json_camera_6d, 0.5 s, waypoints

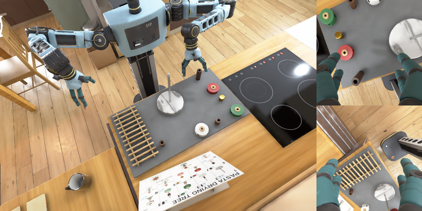R -355 -66 788, 10 46 88, 11 -89 45, 112, tips 19 -66 131, 19 66 131, -19 66 131, -19 -66 131. L 205 -200 917, 24 73 64, -97 19 14, 105, tips 19 60 131, 19 -61 131, -19 -61 131, -19 61 131. Base. Camera 939, -9 -47 -88
{"right": {"position": [-0.355, -0.066, 0.788], "rotation": [-0.989, -0.058, 0.138, 0.114, -0.886, 0.449], "gripper": 0.112, "thumb": [0.019, -0.066, 0.131], "index": [0.019, 0.066, 0.131], "middle": [-0.019, 0.066, 0.131], "ring": [-0.019, -0.066, 0.131]}, "left": {"position": [0.205, -0.200, 0.917], "rotation": [0.024, 0.659, -0.752, -0.972, 0.192, 0.138], "gripper": 0.105, "thumb": [0.019, 0.060, 0.131], "index": [0.019, -0.061, 0.131], "middle": [-0.019, -0.061, 0.131], "ring": [-0.019, 0.061, 0.131]}, "base": [0.000, 0.000, 0.000]}

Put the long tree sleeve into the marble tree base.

{"right": {"position": [-0.354, -0.067, 0.787], "rotation": [-0.989, -0.057, 0.135, 0.113, -0.884, 0.454], "gripper": 0.112, "thumb": [0.019, -0.066, 0.131], "index": [0.019, 0.066, 0.131], "middle": [-0.019, 0.066, 0.131], "ring": [-0.019, -0.066, 0.131]}, "left": {"position": [0.272, -0.221, 0.919], "rotation": [-0.340, 0.291, -0.894, -0.918, -0.310, 0.248], "gripper": 0.066, "thumb": [0.019, 0.039, 0.131], "index": [0.019, -0.040, 0.131], "middle": [-0.019, -0.040, 0.131], "ring": [-0.019, 0.040, 0.131]}, "base": [0.000, 0.000, 0.000]}
